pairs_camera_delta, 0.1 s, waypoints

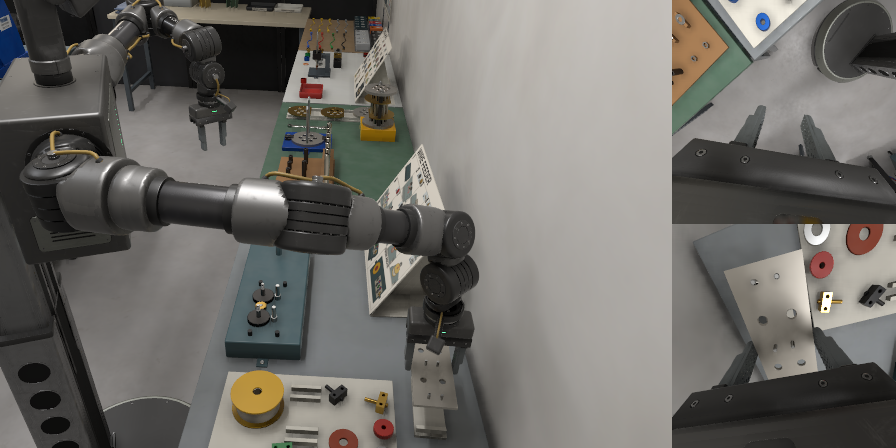R 178 262 965, -4 84 54, -100 -7 4, 76. L -359 -236 1516, -4 84 54, -77 32 -55, 50. Camera 1705, 4 -84 -54

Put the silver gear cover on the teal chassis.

R: position x=-51 y=-41 z=+12 rotation rx=+0.0 ry=-0.3 rz=+0.1 grip=-8 | L: position x=+0 y=+0 z=+0 rotation rx=+0.0 ry=-0.7 rz=-0.5
